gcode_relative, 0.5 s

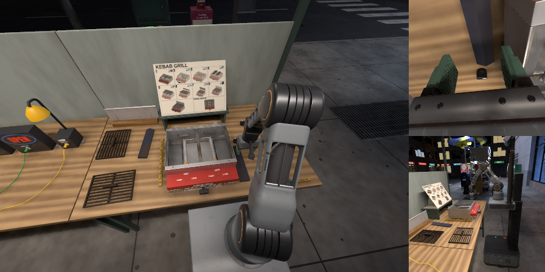R 441 -123 137, 0 -1 -100, 3 100 -1, 65. Base. Head -8 50. Camera 16 156 802, 64 -9 -77, -14 -99 0

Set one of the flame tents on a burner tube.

G91 G1 X0.2 Y0.7 Z-10.9
